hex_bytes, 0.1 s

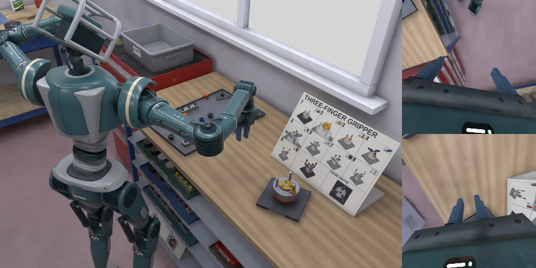R 153 865 1142, 0 100 0, 84 0 54, 26. L -552 736 1522, 0 100 0, -100 0 -7, 110. Base. Camera 1023, -1 60 80, 100 1 0

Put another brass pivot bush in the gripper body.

90E7F0805800800800C43800800800800800800000800800800
